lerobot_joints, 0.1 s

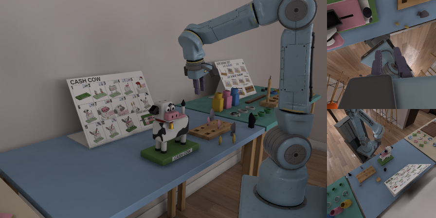R joints -20 -2 -30 113 -40 87 -7, 372 -107 254, -11 -21 -97, -39 -89 23, 25. Torso joints 405. Base. Camera 191 893 461, 29 -92 -27, -95 -31 2
{"j1.pos": -19.7, "j2.pos": -2.4, "j3.pos": -30.0, "j4.pos": 113.5, "j5.pos": -40.0, "j6.pos": 86.9, "j7.pos": -7.1, "grip.pos": 35, "t1.pos": 404.8, "forward.pos": 0.0, "left.pos": 0.0, "turn_left.pos": 0.0}

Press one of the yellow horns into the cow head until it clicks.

{"j1.pos": -14.4, "j2.pos": -6.9, "j3.pos": -36.4, "j4.pos": 116.4, "j5.pos": -35.7, "j6.pos": 83.5, "j7.pos": -17.7, "grip.pos": 35, "t1.pos": 404.8, "forward.pos": 0.0, "left.pos": 0.0, "turn_left.pos": 0.0}
